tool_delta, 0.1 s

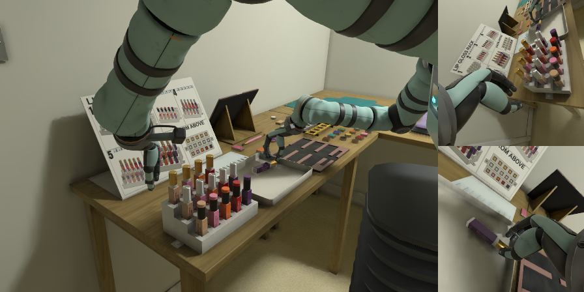R 175 428 980, -11 99 -10, -64 0 77, 24, tips 12 21 105, 18 58 106, 3 58 105. L -131 292 557, 0 100 0, 6 0 -100, 21, tips 13 -22 104, 18 -56 105, 4 -56 105. Base. Camera 466, 0 37 93, 100 0 0

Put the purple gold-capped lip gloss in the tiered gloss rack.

R500500502500500500500t500500500i500500500m499500500 L500500500500500500501t500500500i500500500m500500500
